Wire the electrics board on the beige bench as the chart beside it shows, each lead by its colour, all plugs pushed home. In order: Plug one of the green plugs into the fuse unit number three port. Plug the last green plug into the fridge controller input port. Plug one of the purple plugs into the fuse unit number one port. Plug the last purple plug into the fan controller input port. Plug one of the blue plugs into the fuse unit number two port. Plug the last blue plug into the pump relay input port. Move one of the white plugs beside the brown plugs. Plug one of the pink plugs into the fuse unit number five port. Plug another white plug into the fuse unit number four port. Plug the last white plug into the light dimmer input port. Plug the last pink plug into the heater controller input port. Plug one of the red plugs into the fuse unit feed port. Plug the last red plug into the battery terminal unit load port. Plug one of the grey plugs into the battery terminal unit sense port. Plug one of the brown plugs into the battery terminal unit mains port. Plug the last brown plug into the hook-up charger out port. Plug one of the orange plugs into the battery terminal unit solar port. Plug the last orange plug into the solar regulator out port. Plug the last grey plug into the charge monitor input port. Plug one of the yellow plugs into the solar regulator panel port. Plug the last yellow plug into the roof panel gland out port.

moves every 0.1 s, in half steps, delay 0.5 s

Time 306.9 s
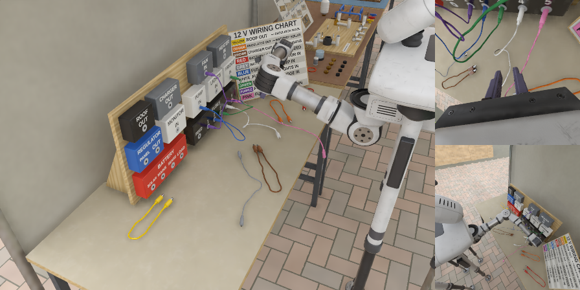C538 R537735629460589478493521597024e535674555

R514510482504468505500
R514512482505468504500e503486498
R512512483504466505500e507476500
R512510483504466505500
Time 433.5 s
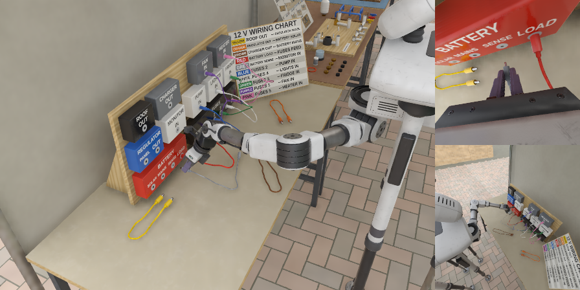C538 R455755531449586510545517588012e543679461

R490500507
R491500504
R492500503
hold
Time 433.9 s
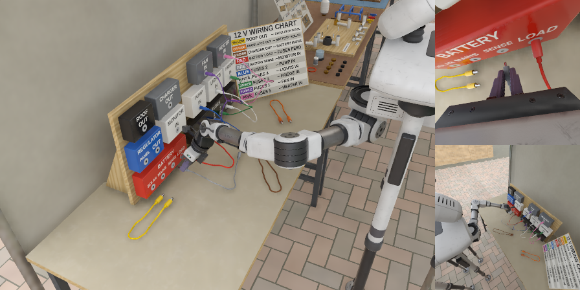C538 R453755533449585509545518588012e541680463

hold
hold
hold
R498500501499498498500
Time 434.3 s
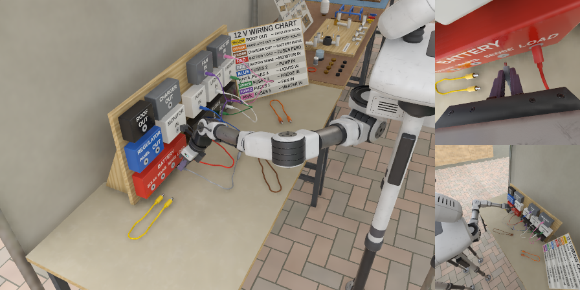C538 R451755534449586509545518588012e540680464

R497500502
R495500504
R496500501
R496500501499500498500
hold
R497500502
